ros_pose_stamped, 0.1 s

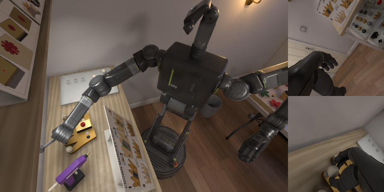R 552 -465 65, 1 0 -100, -18 -98 0, 27, tips 14 24 124, 24 67 125, 6 65 125, -10 43 56, -22 42 51. L 114 435 161, 36 27 -89, -77 63 -11, 60, tips 15 -9 124, 21 -84 125, 4 -84 125, -12 -85 122, -27 -84 111. Base. Camera 632 90 896, -58 -31 -75, -53 85 5
right_pose: {position: {x: 0.5519, y: -0.4650, z: 0.0651}, orientation: {x: -0.996, y: 0.089, z: -0.004, w: 0.002}}
right_gripper: {position: 0.0267}
right_thumb: {thumb_x: 0.0139, thumb_y: 0.0245, thumb_z: 0.1239}
right_index: {index_x: 0.0237, index_y: 0.0670, index_z: 0.1248}
right_middle: {middle_x: 0.0062, middle_y: 0.0654, middle_z: 0.1246}
right_ring: {ring_x: -0.0099, ring_y: 0.0429, ring_z: 0.0562}
right_little: {little_x: -0.0218, little_y: 0.0417, little_z: 0.0507}
left_pose: {position: {x: 0.1136, y: 0.4355, z: 0.1614}, orientation: {x: -0.428, y: 0.874, z: 0.045, w: 0.225}}
left_gripper: {position: 0.0601}
left_thumb: {thumb_x: 0.0153, thumb_y: -0.0093, thumb_z: 0.1244}
left_index: {index_x: 0.0210, index_y: -0.0845, index_z: 0.1254}
left_middle: {middle_x: 0.0041, middle_y: -0.0842, middle_z: 0.1251}
left_ring: {ring_x: -0.0124, ring_y: -0.0851, ring_z: 0.1216}
left_little: {little_x: -0.0266, little_y: -0.0836, little_z: 0.1107}
base: {forward: 0.0000, left: 0.0000, turn_left: 0.000}

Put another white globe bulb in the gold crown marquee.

right_pose: {position: {x: 0.5517, y: -0.4652, z: 0.0641}, orientation: {x: -0.993, y: 0.120, z: -0.001, w: 0.000}}
right_gripper: {position: 0.0116}
right_thumb: {thumb_x: 0.0172, thumb_y: 0.0409, thumb_z: 0.1199}
right_index: {index_x: 0.0225, index_y: 0.0605, index_z: 0.1230}
right_middle: {middle_x: 0.0060, middle_y: 0.0579, middle_z: 0.1217}
right_ring: {ring_x: -0.0100, ring_y: 0.0428, ring_z: 0.0561}
right_little: {little_x: -0.0212, little_y: 0.0413, little_z: 0.0510}
left_pose: {position: {x: 0.1139, y: 0.4354, z: 0.1614}, orientation: {x: -0.428, y: 0.874, z: 0.045, w: 0.225}}
left_thumb: {thumb_x: 0.0154, thumb_y: -0.0090, thumb_z: 0.1244}
left_index: {index_x: 0.0210, index_y: -0.0841, index_z: 0.1256}
left_middle: {middle_x: 0.0041, middle_y: -0.0840, middle_z: 0.1248}
left_ring: {ring_x: -0.0124, ring_y: -0.0858, ring_z: 0.1216}
left_little: {little_x: -0.0275, little_y: -0.0868, little_z: 0.1092}
base: {forward: 0.0002, left: 0.0001, turn_left: 0.000}
